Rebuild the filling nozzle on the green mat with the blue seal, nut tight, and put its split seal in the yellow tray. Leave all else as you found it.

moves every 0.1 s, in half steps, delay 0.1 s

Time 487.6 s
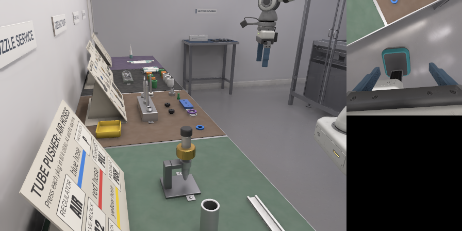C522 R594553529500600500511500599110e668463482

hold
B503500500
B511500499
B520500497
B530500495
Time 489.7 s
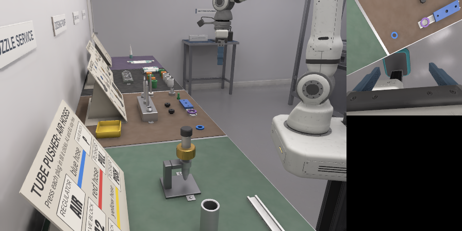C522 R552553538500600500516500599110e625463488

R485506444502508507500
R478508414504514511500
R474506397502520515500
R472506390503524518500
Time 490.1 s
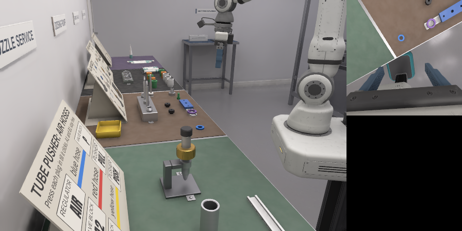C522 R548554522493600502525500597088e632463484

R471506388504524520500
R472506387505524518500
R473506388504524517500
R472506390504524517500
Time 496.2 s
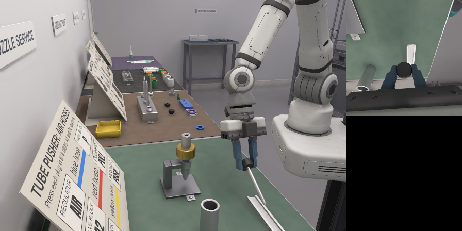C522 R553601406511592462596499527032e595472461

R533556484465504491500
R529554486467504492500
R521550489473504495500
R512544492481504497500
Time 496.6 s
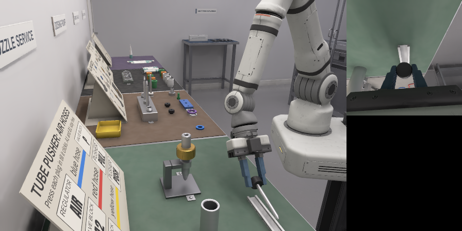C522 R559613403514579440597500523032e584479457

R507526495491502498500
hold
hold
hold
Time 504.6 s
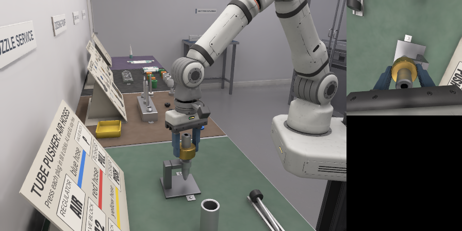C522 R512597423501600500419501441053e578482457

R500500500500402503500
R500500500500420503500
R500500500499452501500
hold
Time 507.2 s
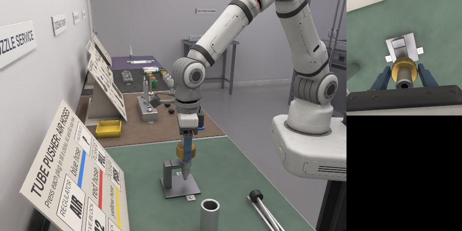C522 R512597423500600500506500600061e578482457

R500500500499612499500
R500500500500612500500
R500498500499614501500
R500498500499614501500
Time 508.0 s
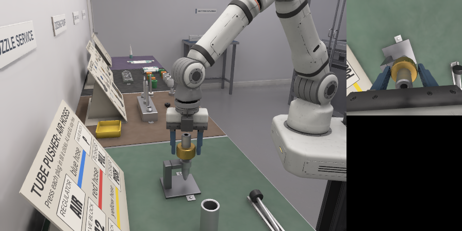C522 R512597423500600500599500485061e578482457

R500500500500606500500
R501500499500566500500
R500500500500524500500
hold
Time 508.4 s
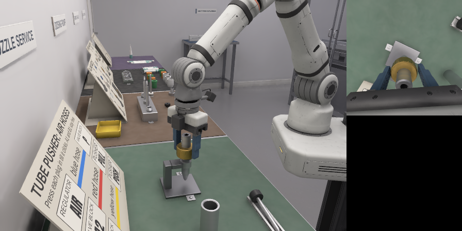C522 R512597423500600500566500425061e578482457

R500500500500500500500
R500500500
R500500500500500500485
R501498501500498500500
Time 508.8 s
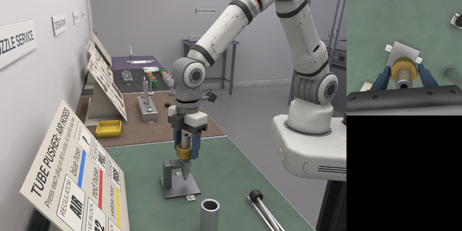C522 R512597423500600500564500423061e578482457

R500500500500488500500
R500500500500450500500
R500500500500410500500
R500500500501392501500
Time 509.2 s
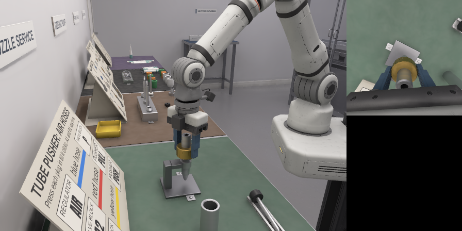C522 R512597423500600500575500434054e578482457

R500500500501388501500
R500500500501386501500
R500500500501386501500
R500500500501386501500
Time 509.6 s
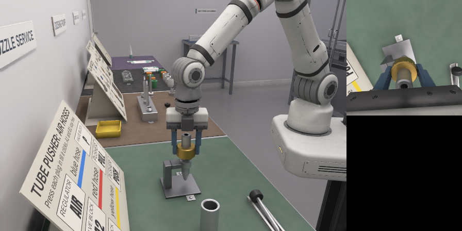C522 R512597423500600500600500510054e578482457

R500500500501386501500
R500500500501386501500
R500500500501386501500
R500500500501388501500
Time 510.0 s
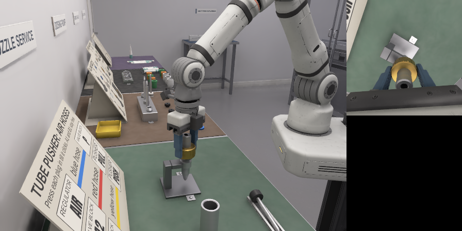C522 R512597423500600500560500580054e578482457

R500500500501388501500
R501500501501386501500
R501500501501386501500
R501500501501386501500
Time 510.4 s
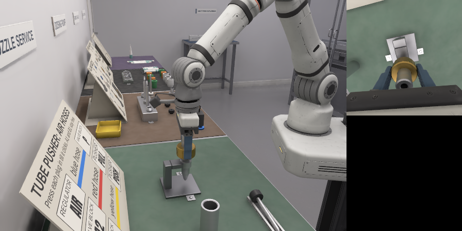C522 R512597423500600500481500598054e578482457

R501500501501386501500
R501500501501388501500
R501500501501388501500
R501500501501386501500
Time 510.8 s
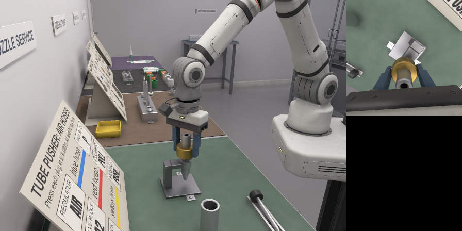C522 R512597423500600499415501552054e578481457

R501500501501386501500
R501500501501386501500
R501500501503386503500
R500500500502386504500
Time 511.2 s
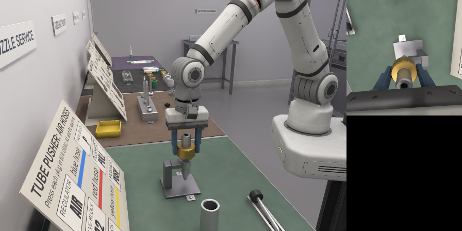C522 R512597423501600499404501472054e578482457

R500500500500388503500
R500500500499388501500
R500500500499394501500
R500500500499432501500
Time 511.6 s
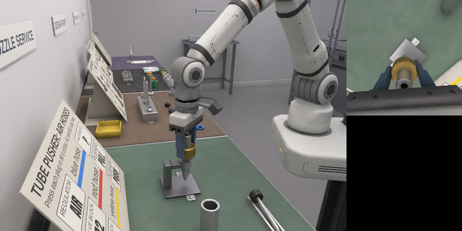C522 R512596423501600500465500406054e578482457

R500500500499474501500
hold
hold
R500500500500502500510
R500500500500512500507
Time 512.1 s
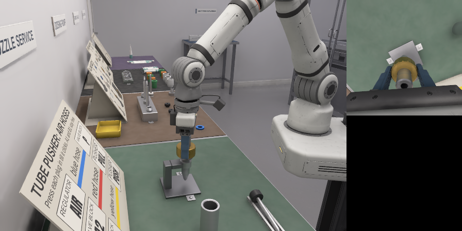C522 R512596423500600500485500401054e578482457

R500500500499550501500
R500500500499590501500
R501500501500610500500
R501500501500612500500
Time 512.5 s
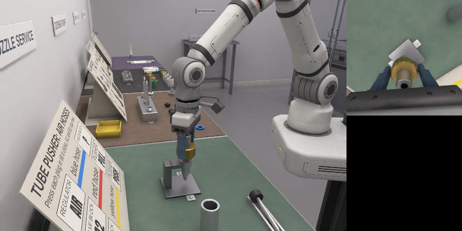C522 R512597423500600500443500418061e578481457

R500500500500612500500
R500498500499614499500
R500500500499614499500
R500500500500614500500
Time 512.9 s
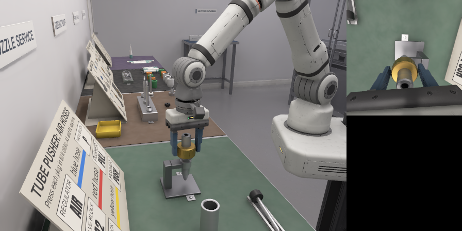C522 R512596423500600500401500487061e578481457

R501500499500612500500
R501498499500612500500
R500500500500614500500
R500500500499614501500
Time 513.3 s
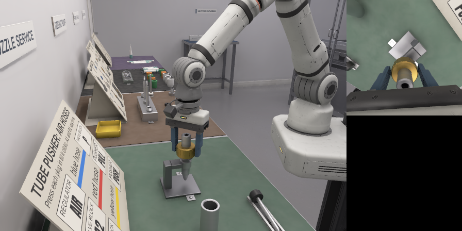C522 R512597423500600500417500556061e578481457

R500500500497612500500
R500498500499612499500
R499500501499614499500
R500500500500614500500
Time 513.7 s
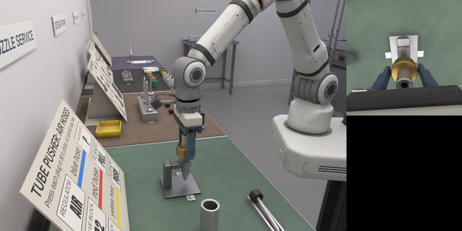C522 R512596423500600500485500599061e578481457

R501500501500614500500
R500498500500612500500
R500500500500612500500
R500500500499614501500
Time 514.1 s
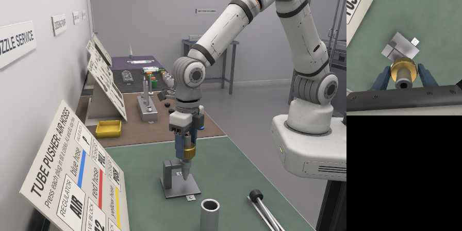C522 R512596423500600500563500577061e578482457

R500500500499614501500
R500498500497612500500
R500500500499612499500
R501500501500614500500
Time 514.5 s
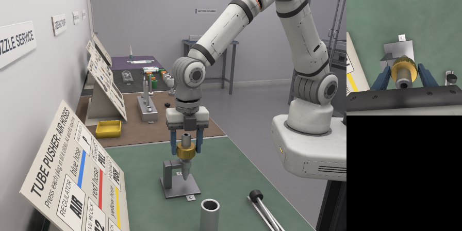C522 R512596423500600500600500495061e578481457

R501500499500614500500
R501498499500606500500
R500500500500566500500
R500500500500524500500
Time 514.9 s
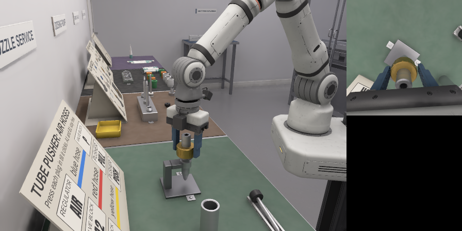C522 R512596423500600500568500426061e578482457

R500500500500504500500
hold
R500500500500500500485
R500500500500498500500
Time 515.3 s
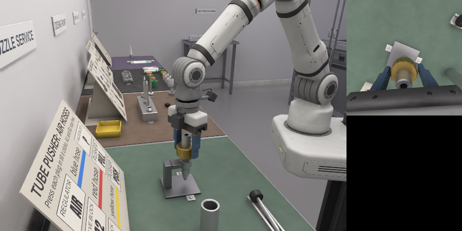C522 R512597423500600500564500423061e578482457

R500500500500488500500
R500498500500450500500
R500498500500410500500
R500498500500390500500
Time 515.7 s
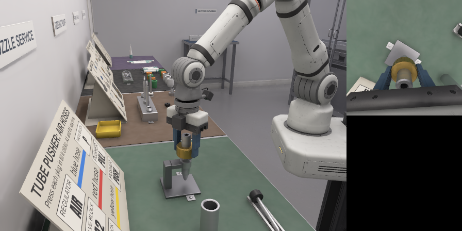C522 R512597423500600500581500441053e578482457

R500498500500388500500
R500498500500386500504
R500498500500386500500
R500498500501386501500
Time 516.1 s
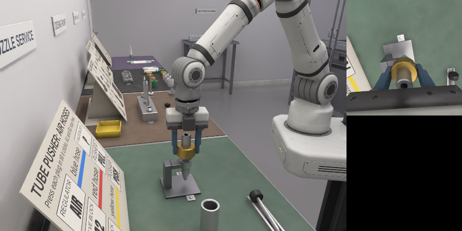C522 R512597423500600500598500520053e578482457

R500498500501388501500
R500498500500388500500
R500498500500386500500
R501498501500386500500
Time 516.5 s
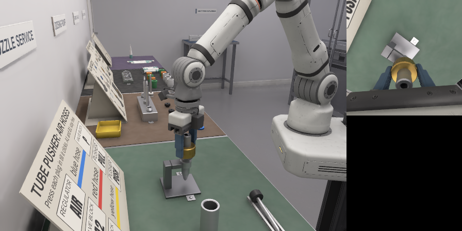C522 R512596423500600500551500586053e578481457

R501498501501386501500
R501498501501386501500
R501500501501386501500
R501500501503388500500
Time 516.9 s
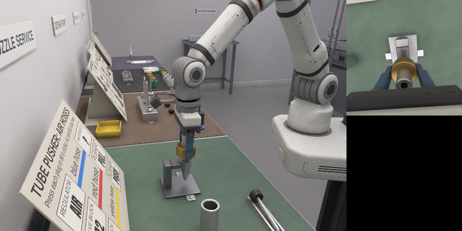C522 R512596423500600499461501592053e579481457

R501500501503388500500
R501500501503386500500
R501500501501386501500
R501500501501386501500
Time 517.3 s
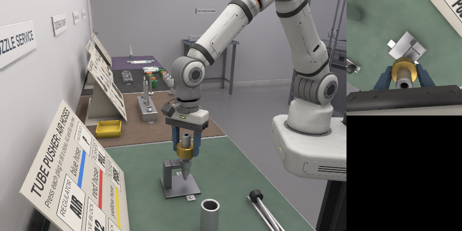C522 R512596423500600500410501543053e578481457

R501500501501386501500
R501500501501386501500
R500500500501388501500
R500500500501388501500
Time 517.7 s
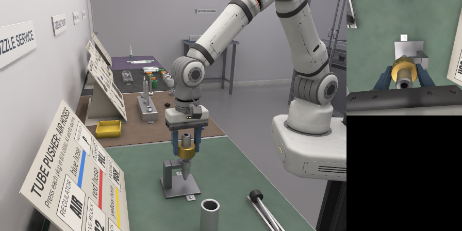C522 R512596423501600500412501453053e578482457

R500500500501386501500
R500500500500386500500
R500500500500394500500
R500500500500432500500
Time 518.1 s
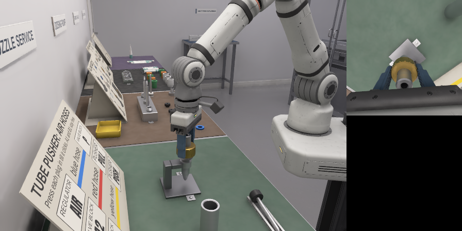C522 R512596423500600500474500404053e578481457

hold
hold
hold
R500500500500502500510
R500500500500512500508
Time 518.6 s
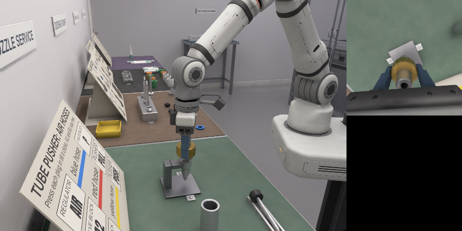C522 R512596423500600500485500401053e578481457

R500500500500550500500
R500500500500588500500
R500500500500608500500
R500498500499614501500
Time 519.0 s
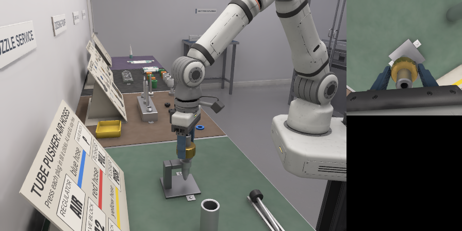C522 R512596423500600500444500417061e578482457

R500498500499614501500
R501500501500612500500
R501500501499612499500
R500500500499614499500
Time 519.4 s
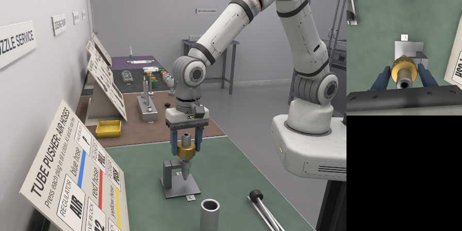C522 R512596423500600500403500476061e579481457

R500500500500614500500
R501500499500614500500
R501500499499612499500
R501498501499612499500
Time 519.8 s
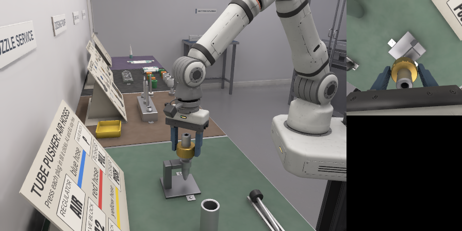C522 R512596423500600500423500564061e579481457

R499500501500614500500
R500500500500614500500
R500500500500614500500
R500498500499612501500
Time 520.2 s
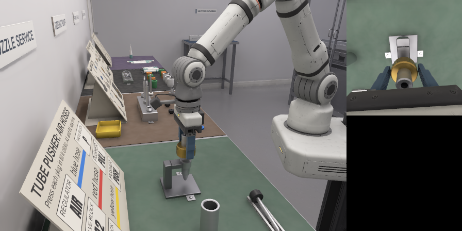C522 R512596423500600500485500599061e578481457

R500500500499612501500
R500500500499614499500
R500500500499614499500
R500500500500612500500
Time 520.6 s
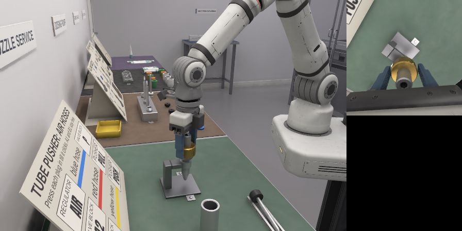C522 R512596423500600500571500570061e578481457

R503498500499612501500
R500498500499614501500
R500500500500614500500
R500502500499614499500
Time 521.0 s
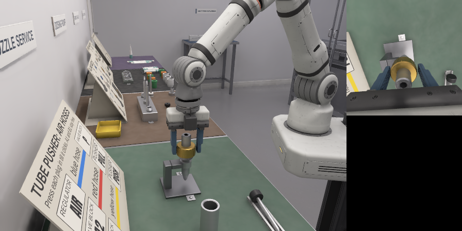C522 R512596423500600500600500505061e579481457

R500500500499612499500
R500498500500606500500
R500500500500568500500
hold
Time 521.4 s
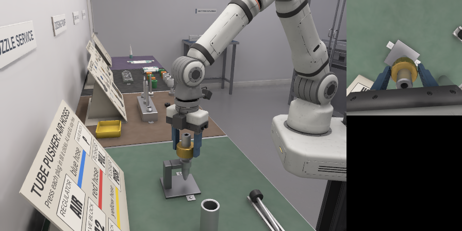C522 R512596423501600500572500431061e578481457

hold
hold
R500498500500498500485
R500498500500488500500
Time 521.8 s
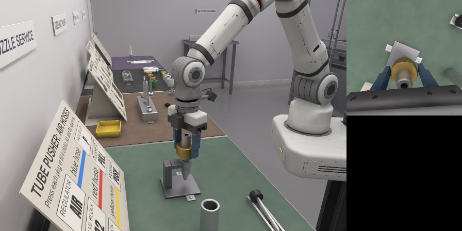C522 R512596423501600500565500424061e578481457

R500498500501454501500
R500498500501416501500
R500498500501394501500
R500498500501388501500
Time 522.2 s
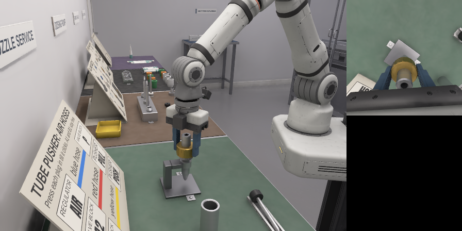C522 R512596423501600500585500448053e578481457

R500498500501386501500
R500496500501386501500
R500496500501388501500
R500496500501388501500
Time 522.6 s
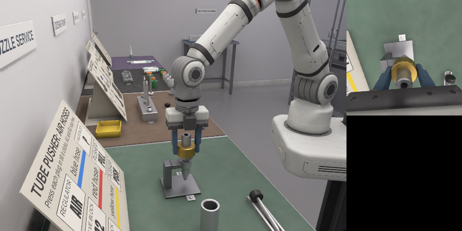C522 R512596423501600500596499528053e578481457

R500496500501386501500
R500496500500386500500
R501494499500386500500
R501494501500386500500
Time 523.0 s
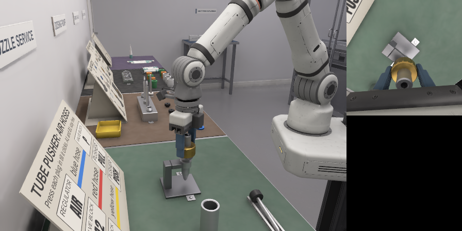C522 R512596423500600500544500590053e578481457

R501494501500388500500
R501494501500388500500
R501492501501386501500
R501492501501386501500
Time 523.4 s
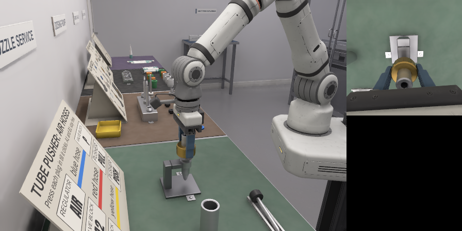C522 R512596423500600500464500593053e579481457

R503494500500388500500
R500498500500398500500
R500498500500436500500
hold
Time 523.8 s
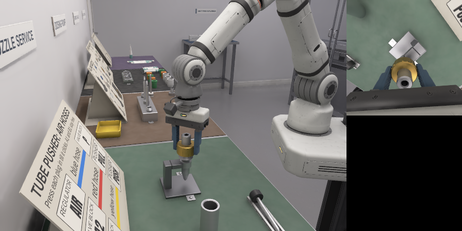C522 R512595423500600500408500538053e579481458

hold
hold
R500470500
R500438500
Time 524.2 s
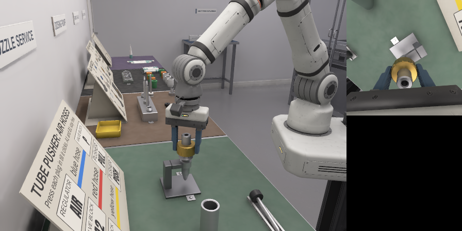C522 R512595423500600500404500529053e580480458

R501418501
R504418501
R514434505500502500500
R532456507500508500500
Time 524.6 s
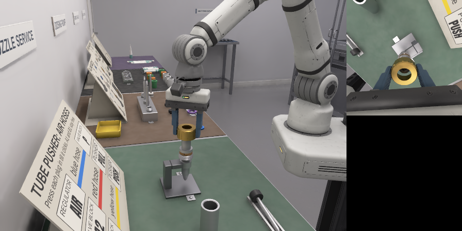C522 R512580423500600500404500529053e585477461

R559488512501516499500
R577516512501524499500
R579546511500528500500
R569566510500528500500
